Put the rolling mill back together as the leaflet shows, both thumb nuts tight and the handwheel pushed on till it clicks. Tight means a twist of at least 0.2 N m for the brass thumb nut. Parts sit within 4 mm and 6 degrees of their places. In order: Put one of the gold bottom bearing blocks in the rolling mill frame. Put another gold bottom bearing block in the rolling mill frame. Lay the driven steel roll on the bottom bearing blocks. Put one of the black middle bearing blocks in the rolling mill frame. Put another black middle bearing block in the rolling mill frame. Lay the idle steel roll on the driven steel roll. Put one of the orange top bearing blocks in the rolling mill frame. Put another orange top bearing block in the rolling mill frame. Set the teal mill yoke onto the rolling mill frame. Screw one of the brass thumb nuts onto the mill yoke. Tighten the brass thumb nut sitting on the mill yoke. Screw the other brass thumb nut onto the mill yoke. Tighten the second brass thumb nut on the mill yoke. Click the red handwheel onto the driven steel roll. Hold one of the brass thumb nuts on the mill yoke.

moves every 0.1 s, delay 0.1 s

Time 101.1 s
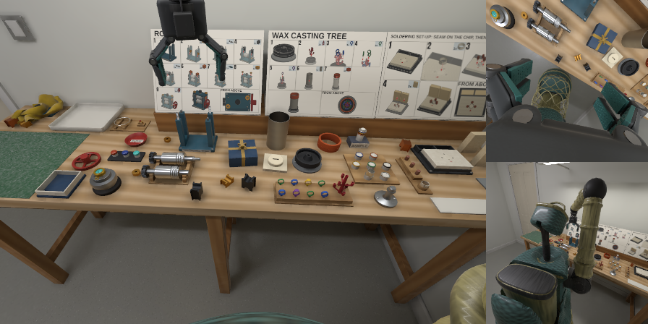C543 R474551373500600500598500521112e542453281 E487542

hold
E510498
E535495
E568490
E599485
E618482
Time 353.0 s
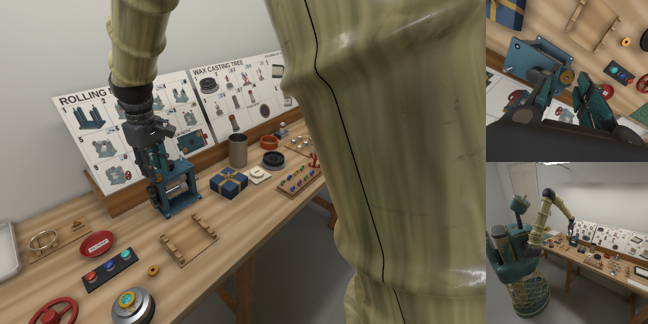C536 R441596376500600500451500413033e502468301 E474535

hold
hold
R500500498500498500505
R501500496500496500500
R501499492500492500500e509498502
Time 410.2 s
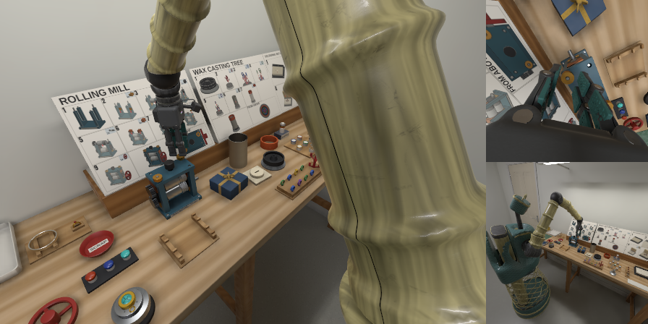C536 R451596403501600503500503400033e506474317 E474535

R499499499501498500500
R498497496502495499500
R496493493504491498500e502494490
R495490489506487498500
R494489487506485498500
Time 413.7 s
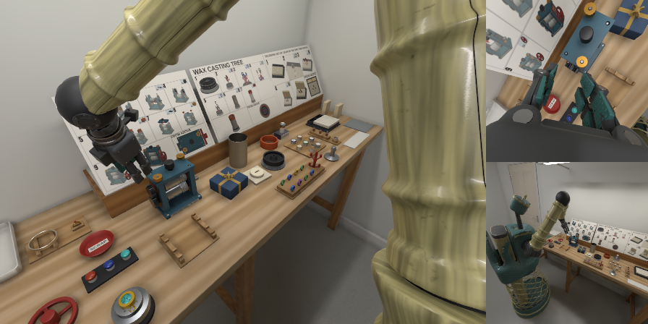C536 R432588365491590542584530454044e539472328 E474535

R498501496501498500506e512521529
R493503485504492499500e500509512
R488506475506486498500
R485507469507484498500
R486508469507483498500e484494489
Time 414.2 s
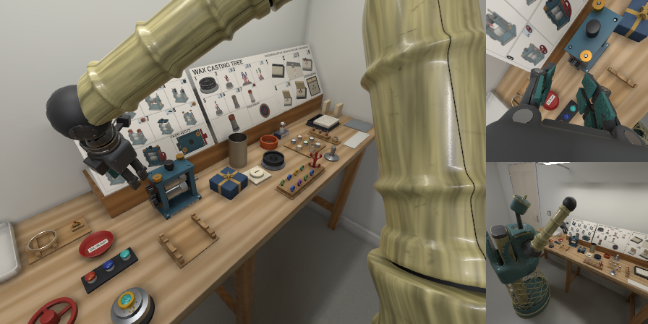C536 R430589360487588546589530466050e541480338 E474535

R487510471506483497500e485497493
R487510471506484497500e485502500
R486509470506484498500e484502500
R486509470507484498500e482498495
R486510470507484498500
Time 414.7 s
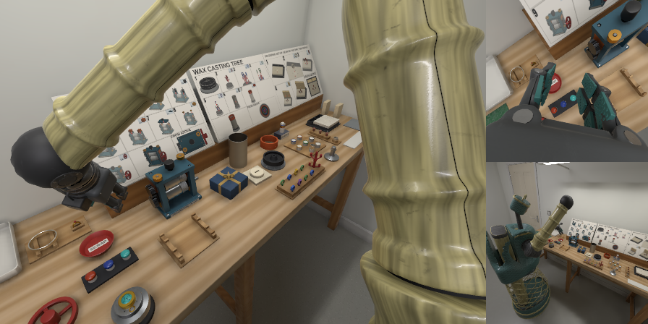C536 R422594343476583551596528499050e532478334 E474535

R485510469506483498500
R486508470506483498500
R487508471506484498500
R487509471506484498500e480500492
R486510471507484498500e479502493
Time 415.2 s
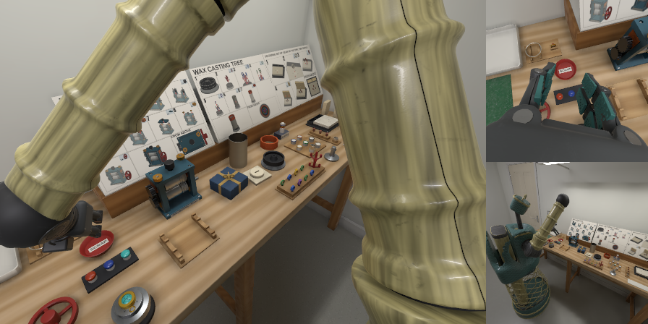C536 R414600327463577552592522532050e520476328 E474535

R486513471507483498500
R485516471506483498500
R485519472506484498500
R485523473507484498500
R485526474507484498500
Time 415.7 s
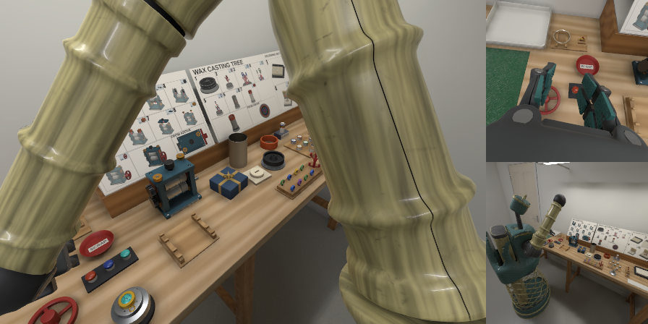C536 R406607311451573548578512561050e506478324 E474535

R486527477506484498500
R489529484505486498500
R492528491504489498500
R495520496502493499500
R498511499501497500500
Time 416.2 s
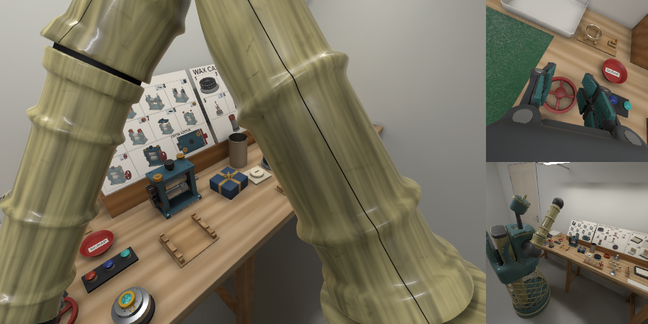C536 R399622301442570542559501581050e489487323 E474535

hold
hold
R500500500
hold
hold
hold
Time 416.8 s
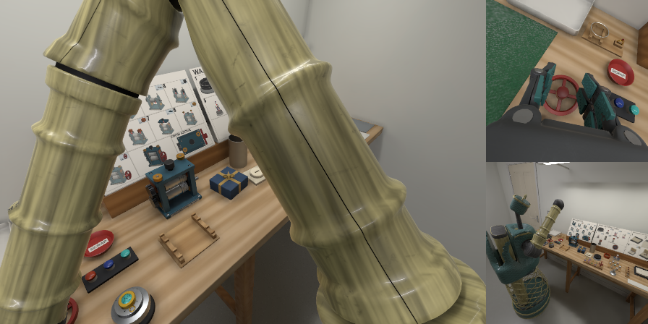C536 R399625300441569541557500582050e487489325 E474535

R500500501
hold
hold
R500501500500500500490
R500504500500500500488
R499508500
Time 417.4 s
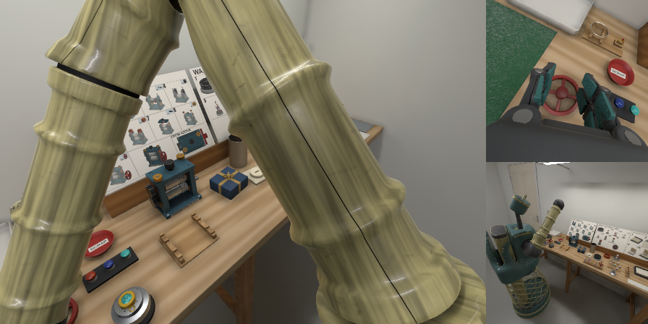C536 R399626301441569541557500582045e487489325 E474535

R499511500
R499512501
R499511501
R500508500
R500506500
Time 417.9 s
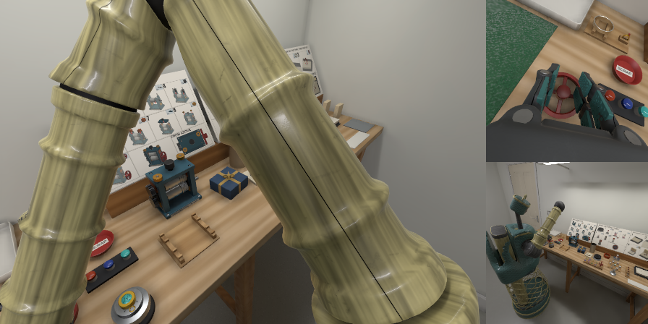C536 R398632301441569541557500582038e483494327 E474535

R500503500
hold
hold
R500499500500500500474
hold
hold
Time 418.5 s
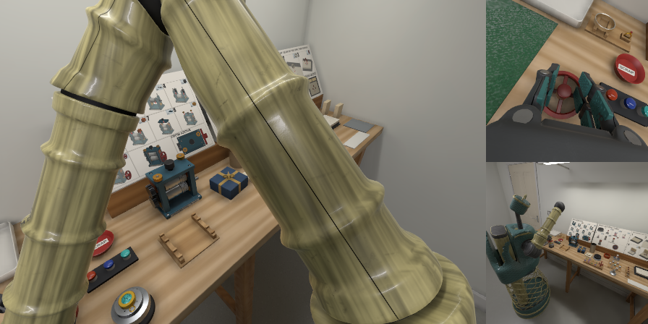C536 R398633301441570541557500582036e482495328 E474535

hold
hold
hold
R500497500e500496496
R500493500e503492494
R500484499
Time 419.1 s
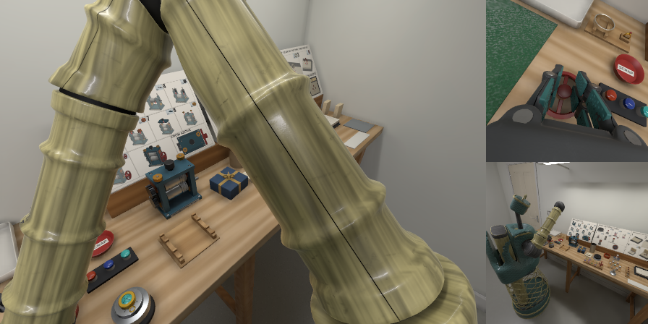C536 R398632301441569541557500582025e482495327 E474535

R501476500
R502472502497502500500
R502472504493505500500
R502474506490508500500e529483500
R504476508488510500500
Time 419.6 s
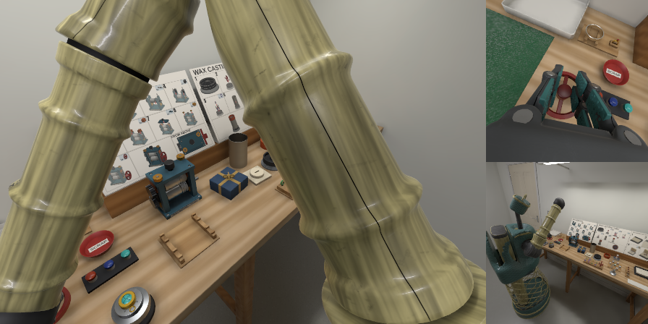C536 R399619302443572539561506579025e492486325 E474535

R504477509487511500500
R504478509486512500500
R504478509486511500500
R504478509486511500500
R504478509486511499500
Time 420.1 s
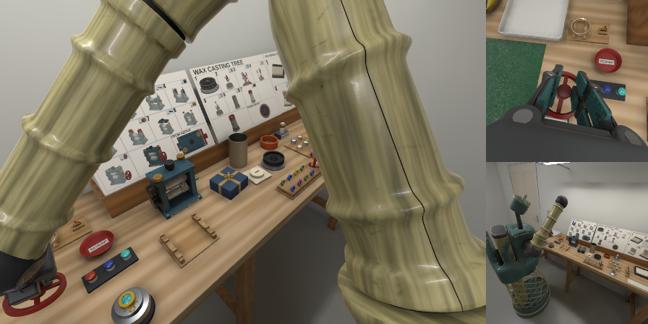C536 R401607307450581530576524560025e509480329 E474535

R505478510486511499500
R505480511486512500500
R505483512486512500500
R505485515486511500500
R505487517486511500500e525518527
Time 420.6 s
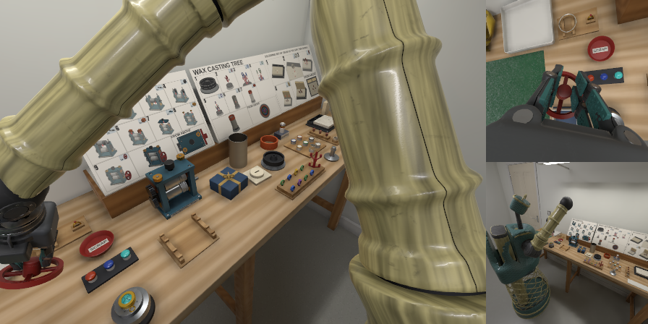C536 R404596313456588517587536534025e524481337 E474535

R505488517486512500500e524520527
R506488516486512500500e523519523
R506487515486511500500e523518521
R506487516486511500500
R505487516486511500500
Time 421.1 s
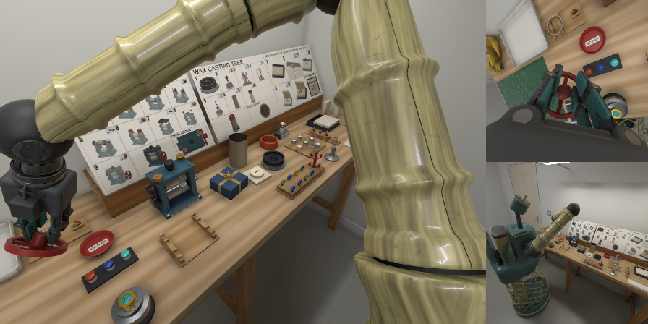C536 R407590322459591502591541503025e537491350 E474535

R505487516486511500500
R505488515486512499500
R505490515486511500500
R505491515486511500500e518520516
R505492516486512500500
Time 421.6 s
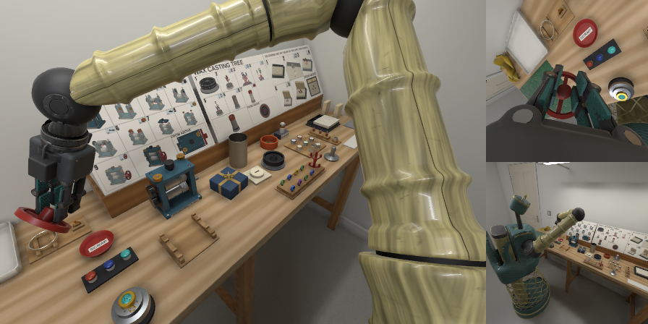C536 R410584331458590487589538473025e548500358 E474535

R504493515486512500500
R504493513486511500500
R505494513486511500500
R505494514485511500500
R504495514486511500500e514519511
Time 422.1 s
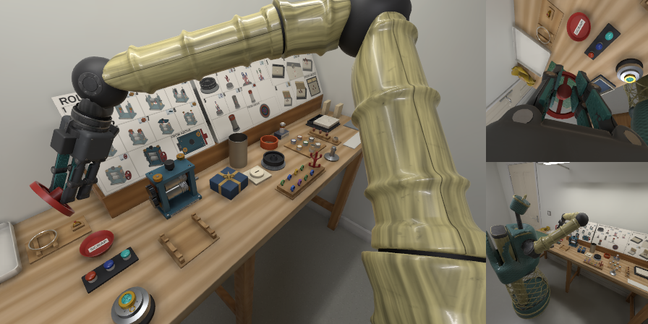C536 R413580339454585473580526445025e556508364 E474535

R503495513486511500500
R503495513486512500500
R504494513486512500500
R504495513487510500500
R503496512489509500500
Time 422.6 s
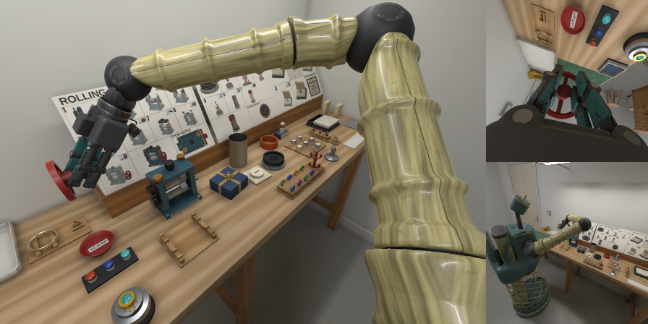C536 R415578346447576462565508425025e564516368 E474535

R502498508492506500500
R501499503496503501500
R500499501
hold
hold
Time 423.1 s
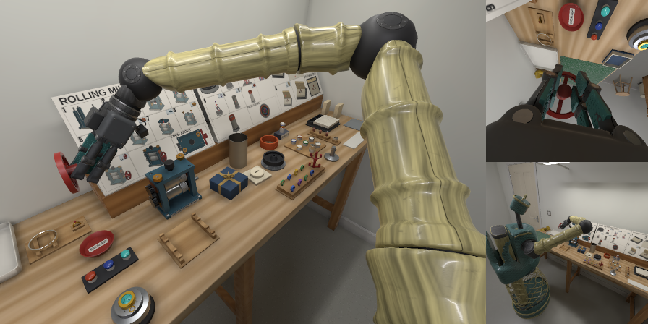C536 R416577350444572459559500419025e567520370 E474535

hold
R500499499499500500500
B500500498
B500500492
B499500484
B499500477
B499500470
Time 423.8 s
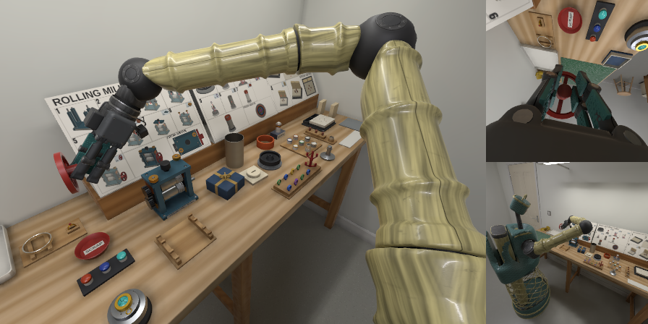C536 R416577349444572459559500419025e567520370 E474535

B499500462
R501499500 B499500455
B498500448
R501499500 B498500442
B498500437
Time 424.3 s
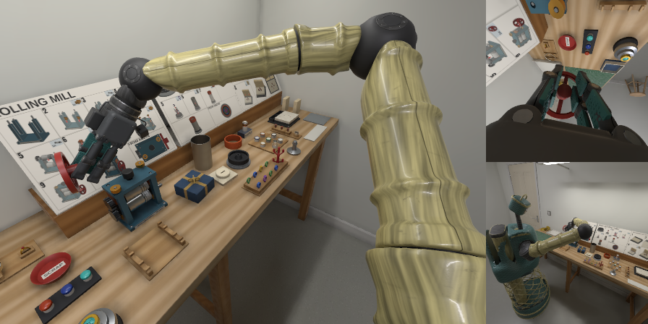C536 R416577350444572459559500419025e568520370 E474535

R500499500 B498500432
R501499500 B498500428
B497500424
B497500422
B497500421
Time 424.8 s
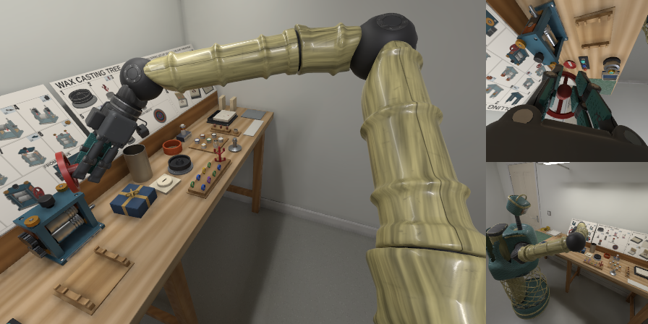C536 R416577350444572459559500419025e568520370 E474535

B497500418
B498500418
B498500419
B497500420
B497500423
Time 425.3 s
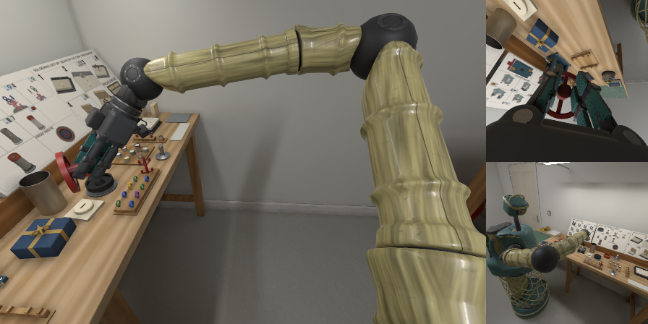C536 R416577350444572459559500419025e568520370 E474535

B497500425
B498500428
B498500433
B498500438
B498500444
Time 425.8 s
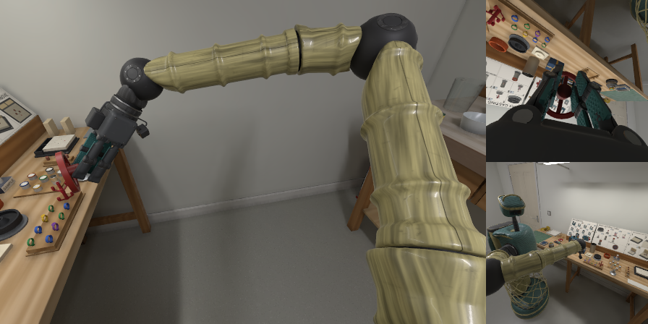C536 R416577350444572459559500419025e568520370 E474535

R499499499 B498500449
B498500456
B499500464
R499499499 B499500471
B499500478
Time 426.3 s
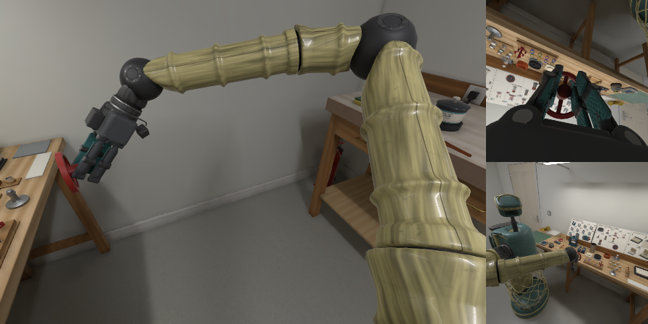C536 R416577350444572459559500419025e567520370 E474535

R499499499 B499500486
R498499499e499502501
Re499502501 B504500499
R499500500 B512500500
B520500501
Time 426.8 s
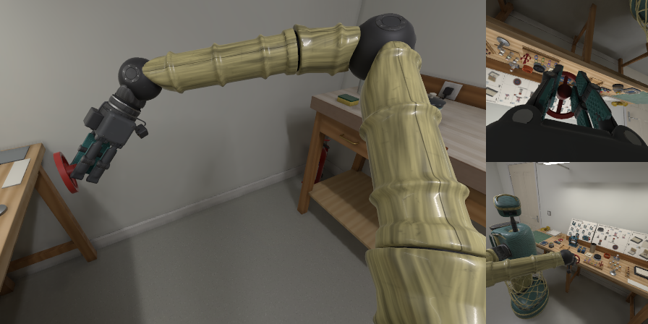C536 R416577350444572459559500419025e567520370 E474535

B529500501
B537500501
B544500500
B550500500
B556500500
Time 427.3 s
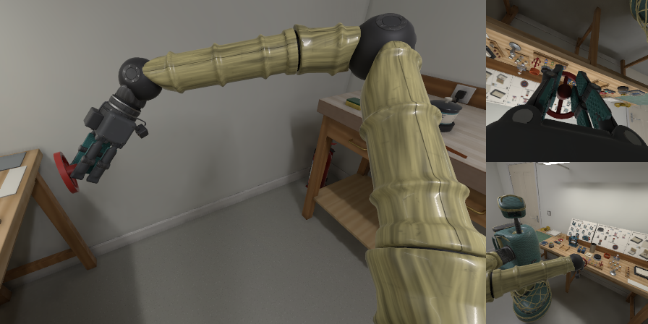C536 R416577350444572459559500419025e567520370 E474535

B561500500
B564500500
B565500500
R500499499 B567500499
B567500499
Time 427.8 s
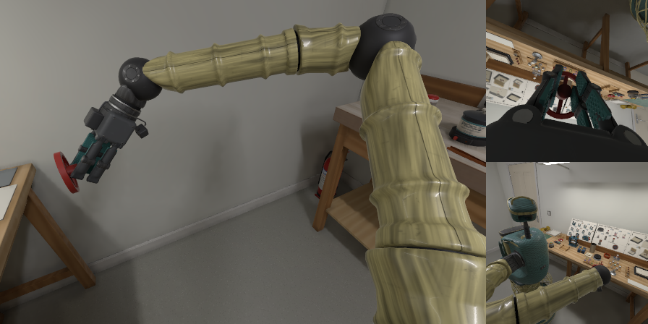C536 R416577350444572459559500419025e567520370 E474535

B565500499
B562500500
B558500500
B553500500
B547500499
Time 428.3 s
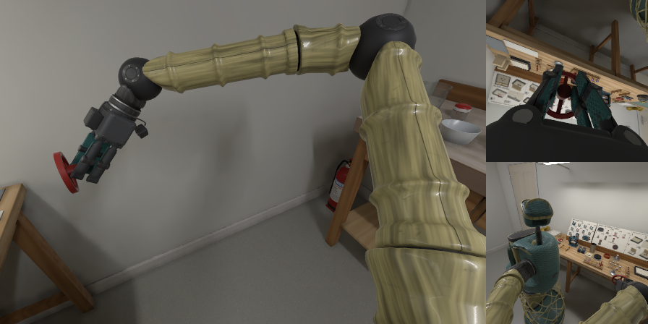C536 R416577349444572459559500419025e567520370 E474535

B540500499
B532500500
B524500500
B516500500
hold
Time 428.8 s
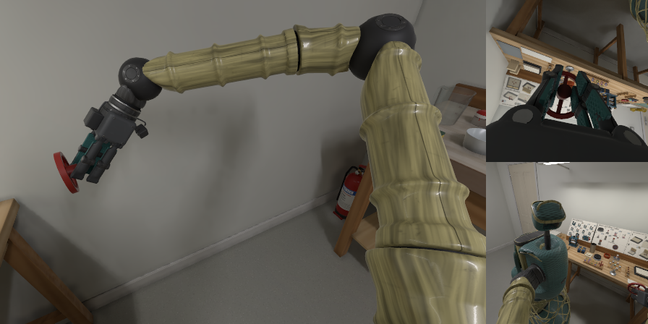C536 R416577349444572459559500419025e567520370 E474535

B501500503
B500500509
B500500517
B501500524
B501500530
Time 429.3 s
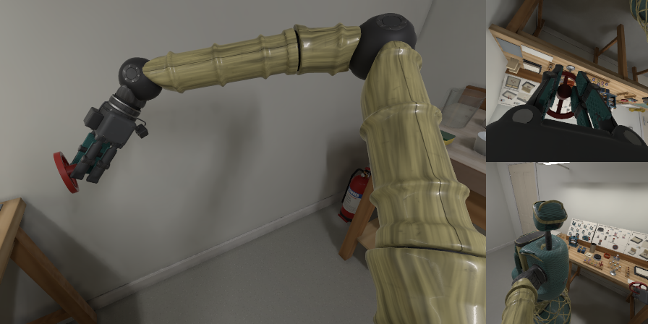C536 R416577349444572459559500419025e567520370 E474535

R499499499 B501500537
B502500544
B502500550
B502500555
R499499498 B503500560
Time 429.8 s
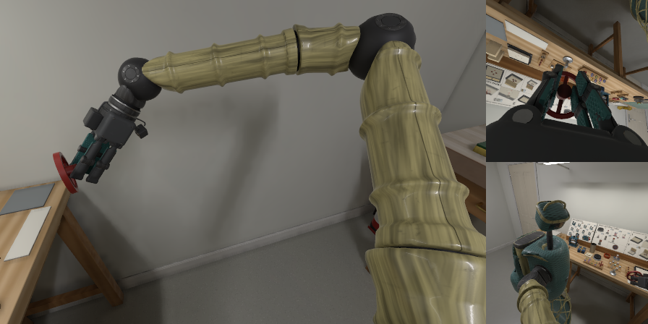C536 R415577349444572459559500419025e567520370 E474535

B504500565
B504500570
B503500574
B503500577
B504501579
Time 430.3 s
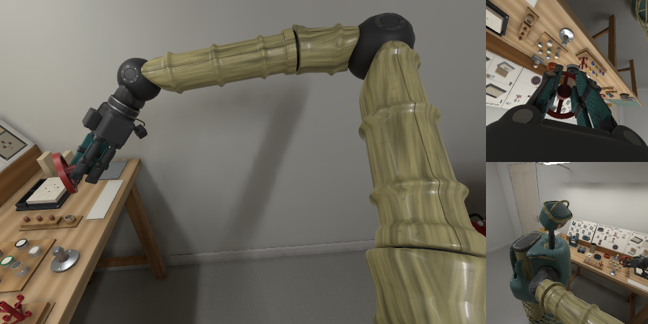C536 R415577349444572459559500419025e567520370 E474535

B505500580
B504500582
B504500583
B504501583
B504501582
